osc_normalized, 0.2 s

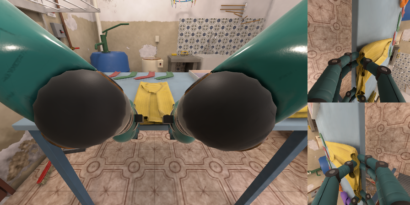R 462 -64 34, 74 0 -67, -67 1 -74, 0, tips 0 -10 146, 12 5 148, -12 6 147. L 464 62 35, 74 -1 -67, 67 0 74, 0, tips 0 9 147, 12 -7 148, -12 -6 147. Base. Head 0 29. Camera 199 0 249, 88 0 -48, 0 -100 0

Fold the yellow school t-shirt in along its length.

[-0.071, 0.001, 0.042, -0.006, 0.112, 0.002, 1.00, 0.000, 0.000, 0.000, 0.000, 0.000, 0.000, 0.000, 0.000, 0.000, -0.077, 0.003, 0.032, 0.007, 0.104, 0.001, 1.00, 0.000, 0.000, 0.000, 0.000, 0.000, 0.000, 0.000, 0.000, 0.000, 0.000, 0.000, 0.000, 0.000, 0.000]
